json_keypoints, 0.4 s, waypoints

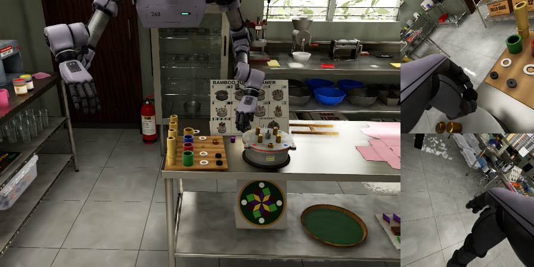R 481 -310 413, 0 0 -100, 82 57 0, 96, tips 15 -12 123, 26 105 124, 5 106 125, -16 106 122, -40 102 103. L 198 290 171, -1 -1 -100, -83 55 0, 22, tips 15 -29 124, 22 -67 125, 5 -66 125, -12 -43 56, -28 -40 51. Base. Camera 1582 -103 806, -90 13 -43, 14 99 0
{"right": {"points": [481.1, -310.4, 533.5, 433.4, -343.2, 413.4, 528.7, -277.0, 413.6], "thumb": [15.0, -12.0, 123.1], "index": [25.9, 105.5, 124.4], "middle": [5.0, 106.2, 125.3], "ring": [-16.1, 106.2, 121.7], "little": [-39.7, 102.0, 103.2]}, "left": {"points": [198.4, 290.1, 290.6, 180.1, 301.1, 170.6, 215.1, 277.9, 170.5], "thumb": [14.6, -29.2, 123.8], "index": [22.2, -66.5, 125.3], "middle": [5.0, -65.9, 124.9], "ring": [-11.8, -42.8, 55.9], "little": [-27.7, -40.0, 50.6]}, "base": [0.0, 0.0, 0.000]}

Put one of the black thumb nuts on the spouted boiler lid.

{"right": {"points": [480.9, -310.5, 533.4, 433.2, -343.4, 413.4, 528.4, -277.1, 413.4], "thumb": [15.0, -11.9, 123.1], "index": [25.9, 105.4, 124.4], "ring": [-16.1, 106.2, 121.8]}, "left": {"points": [207.9, 314.9, 294.5, 194.6, 318.3, 174.6, 220.7, 311.1, 174.5], "thumb": [16.4, -39.7, 120.9], "index": [22.2, -60.0, 123.4], "middle": [5.0, -60.4, 123.0], "ring": [-11.7, -42.9, 55.9], "little": [-27.5, -40.1, 50.5]}, "base": [0.1, 0.0, 0.000]}
